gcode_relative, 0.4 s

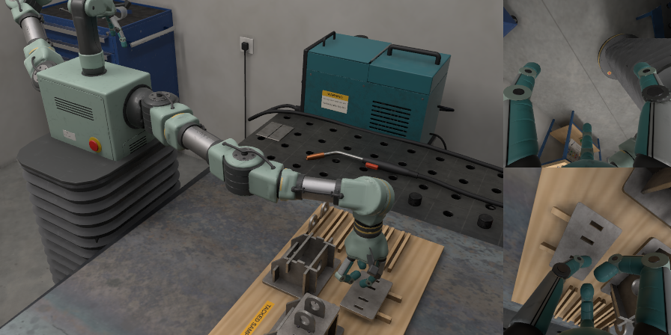R -34 -852 67, 0 -5 -100, 1 100 -5, 9, tips 0 0 146, 17 10 108, -16 9 109. L 348 289 330, 0 0 -100, 0 -100 0, 142, tips 0 82 147, 71 -41 147, -71 -41 147. Base. Camera -881 -1075 911, 72 44 -54, 53 -85 0

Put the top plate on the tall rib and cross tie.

T1 G91 G1 X0.0 Y0.4 Z0.6 A0.0 B0.0 C0.0 S10.0
